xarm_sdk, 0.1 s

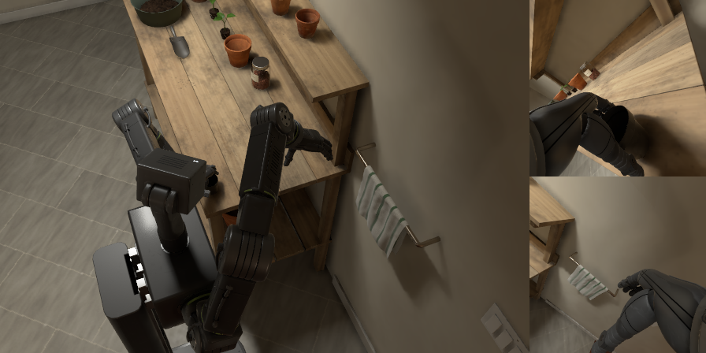R 407 56 635, 0 0 -100, 100 0 0, 81, tips 13 -10 103, 18 89 104, 3 90 105, -11 90 102, -24 88 86. L 253 503 42, 12 12 -98, -73 -66 -17, 81, tips 13 10 103, 18 -89 104, 3 -90 105, -11 -90 102, -24 -88 86. Camera 22 -661 1623, 22 56 -80, 93 -36 0
right.set_servo_cartesian([407.0, 56.4, 635.5, -179.9, 0.1, 90.0])
right.set_gripper_position(850)
right.move_thumb(12.5, -10.3, 103.3)
right.move_index(17.8, 89.0, 104.3)
right.move_middle(3.3, 89.6, 105.3)
right.move_ring(-10.6, 89.9, 102.2)
right.move_little(-23.7, 87.8, 85.8)
left.set_servo_cartesian([253.1, 502.6, 41.7, -170.0, 0.4, -47.6])
left.set_gripper_position(850)
left.move_thumb(12.6, 10.4, 103.3)
left.move_index(17.7, -89.1, 104.2)
left.move_middle(3.4, -89.6, 105.2)
left.move_ring(-10.5, -90.1, 102.1)
left.move_little(-23.7, -87.9, 85.7)

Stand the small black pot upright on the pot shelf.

right.set_servo_cartesian([407.4, 56.5, 635.3, -179.9, 0.0, 90.0])
left.set_servo_cartesian([253.3, 502.6, 41.6, -170.1, 0.4, -47.7])
left.set_gripper_position(825)
left.move_thumb(12.6, 6.4, 104.3)
left.move_index(17.7, -84.1, 105.2)
left.move_middle(3.4, -84.6, 105.2)
left.move_ring(-10.5, -85.1, 102.1)
left.move_little(-23.7, -84.9, 87.7)
